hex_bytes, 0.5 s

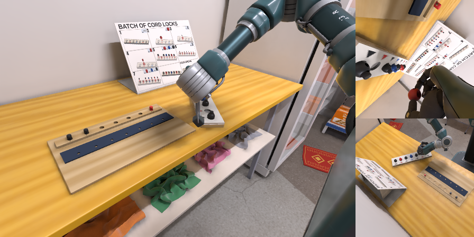R 115 240 622, 70 14 70, -70 30 65, 11, tips 17 28 106, 18 64 108, 6 44 68, -10 42 59, -22 40 54. Base. Camera 367, 2 53 84, 100 -4 0

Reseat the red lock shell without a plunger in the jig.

8657AC82183A8F1996E8B800800800800800800800800800800800800800800800800800800
